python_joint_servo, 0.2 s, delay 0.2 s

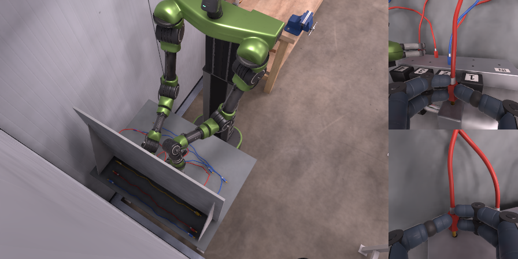R joints -15 14 69 -27 -82 -70, 561 -117 899, 14 25 -96, -4 97 25, 3, tips 0 -10 127, 12 10 130, -12 11 132. L joints -20 16 96 -29 -109 -82, 564 68 1084, 13 -26 -96, 12 96 -24, 4, tips 0 9 127, 12 -12 132, -12 -12 132. Torso joints 828. Base. Camera 900 476 2692, -34 -25 -91, -54 84 -3
right.servo_j([-0.256, 0.236, 1.202, -0.471, -1.429, -1.224])
right.gripper.move(0.003)
right.move_thumb(0.000, -0.010, 0.127)
right.move_index(0.012, 0.010, 0.130)
right.move_middle(-0.012, 0.011, 0.132)
left.servo_j([-0.354, 0.281, 1.683, -0.503, -1.895, -1.439])
left.gripper.move(0.004)
left.move_thumb(0.000, 0.009, 0.127)
left.move_index(0.012, -0.012, 0.132)
left.move_middle(-0.012, -0.012, 0.132)
torso.move(0.828)
base.move(0.000, 0.000, 0.000)

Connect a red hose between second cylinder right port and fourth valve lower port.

right.servo_j([-0.250, 0.261, 1.175, -0.470, -1.427, -1.228])
right.gripper.move(0.000)
right.move_thumb(0.000, 0.005, 0.116)
right.move_index(0.012, -0.003, 0.122)
right.move_middle(-0.012, -0.006, 0.121)
left.servo_j([-0.346, 0.302, 1.653, -0.500, -1.885, -1.442])
left.gripper.move(0.000)
left.move_thumb(0.000, -0.007, 0.116)
left.move_index(0.012, 0.005, 0.121)
left.move_middle(-0.012, 0.006, 0.121)
